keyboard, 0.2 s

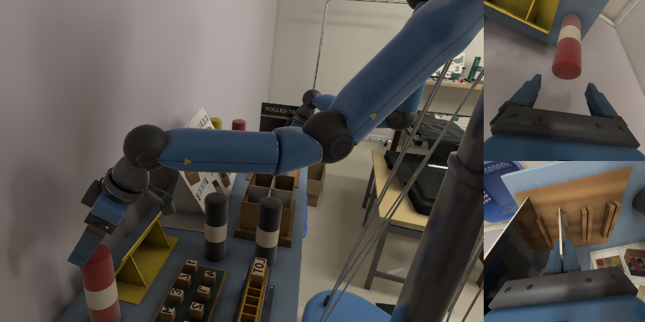R 214 520 1236, -34 94 7, -21 0 -98, 6. L -257 406 471, -53 85 -3, 4 0 -100, 86. Camera 626, 3 44 90, 100 -6 0

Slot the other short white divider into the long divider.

R> d1 r18 x6
